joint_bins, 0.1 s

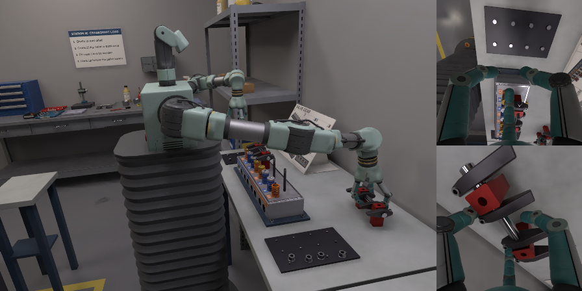R joints 79 21 -90 36 -121 83 63, 702 -283 64, 17 -3 -98, -32 94 -9, 75, tips 0 -55 147, 25 14 147, -46 27 146. L joints 91 73 -83 124 -125 119 46, 377 359 224, 0 0 -100, 82 57 0, 41, tips 0 28 146, 25 -14 146, -25 -14 147. Torso joints 454. Base. Camera 34 -1056 625, 15 93 -34, 98 -18 -6

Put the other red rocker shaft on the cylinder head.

128 128 128 128 128 128 128 128 128 128 128 127 127 128 128 128 128 128 128 128 128 128 128 128 73 128 128 128 128 128 128 128 128 128 128 128 128 128
